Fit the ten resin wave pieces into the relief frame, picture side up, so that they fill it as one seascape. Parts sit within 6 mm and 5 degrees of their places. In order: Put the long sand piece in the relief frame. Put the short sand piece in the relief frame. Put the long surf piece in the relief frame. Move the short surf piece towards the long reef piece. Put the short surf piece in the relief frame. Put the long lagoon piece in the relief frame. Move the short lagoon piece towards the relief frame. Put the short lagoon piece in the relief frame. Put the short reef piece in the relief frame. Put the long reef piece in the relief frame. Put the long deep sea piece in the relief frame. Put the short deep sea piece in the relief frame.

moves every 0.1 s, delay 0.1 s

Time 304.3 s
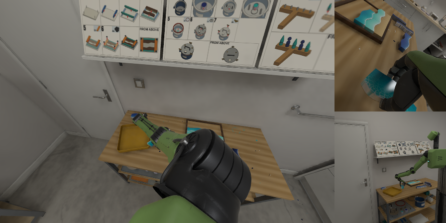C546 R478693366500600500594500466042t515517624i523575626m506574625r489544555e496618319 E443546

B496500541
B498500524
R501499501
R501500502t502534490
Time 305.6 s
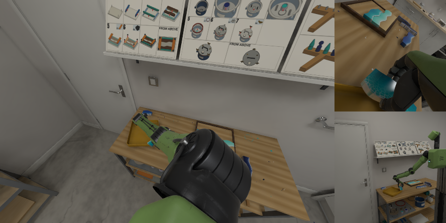C546 R479693366500600500594500466042t515517624i523575626m506574625r489544555e494618319 E443546

R506499506501499500500
R514498514503498501500
R526497524505496500500
R533497529506494500500
R538495531507492500500
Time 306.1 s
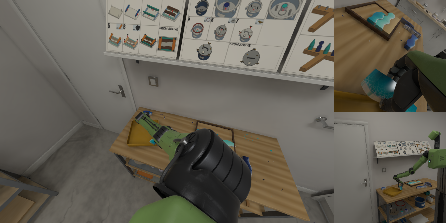C546 R484693372499600504595502469042t515517624i523575626m506574625r489544555e498618320 E443546

R537494529507491499500
R538494528507491499500
R539495529507490498500
R541495529507489498500
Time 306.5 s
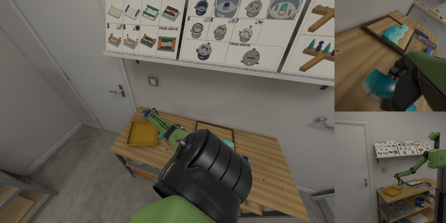C546 R499691384499599513598503481042t515517624i523575626m506574625r489544555e511619323 E443546

R543495529507488497500
R543495526506487496500
R543494524506486495500
R544495522506485495500
